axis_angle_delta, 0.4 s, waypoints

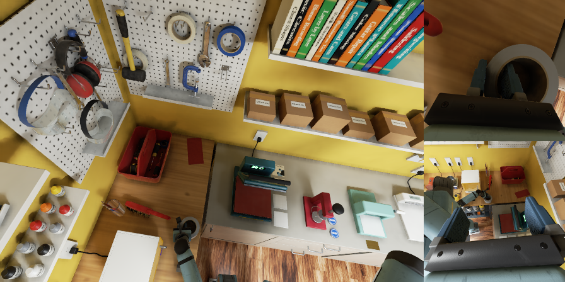R 333 -57 941, 12 87 -48, 98 -2 22, 94. L 350 510 39, 64 14 -75, 20 -98 0, 27. Camera 148 460 1305, 54 -3 -84, 14 -98 12

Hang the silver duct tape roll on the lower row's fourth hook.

right position: 0.0 0.0 0.0
left position: 0.0 0.0 1.6; rotation: -0.70 -0.68 0.21 0.1; gripper: 0.0
